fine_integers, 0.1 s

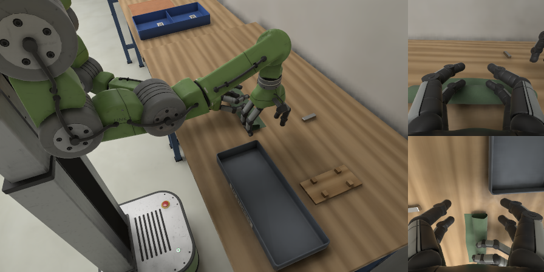R 527 -120 928, 0 0 -100, -100 2 0, 90, tips 19 -53 147, 18 53 147, -18 53 147, -18 -53 146. L 526 44 916, 97 -3 -26, -3 -100 0, 40, tips 18 28 147, 18 -28 147, -18 -28 147, -18 28 146. Base. Camera 203 -609 1498, 18 66 -73, 94 -34 -8
52746,-12024,92821,-21977,22449,-80,8981,1857,-5291,14652,1842,5290,14680,-1842,5269,14687,-1842,-5293,14637,52560,4379,91644,24783,-301,18994,4020,1842,2820,14695,1842,-2799,14661,-1842,-2826,14662,-1842,2798,14637,0,0,0

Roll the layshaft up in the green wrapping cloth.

52754,-12030,92809,-21977,22448,-74,9011,1855,-5234,14645,1842,5241,14671,-1842,5224,14678,-1842,-5244,14628,52885,4312,91118,24788,-295,18984,4028,1842,2827,14693,1842,-2806,14656,-1842,-2763,14664,-1842,2736,14628,-5,-15,0
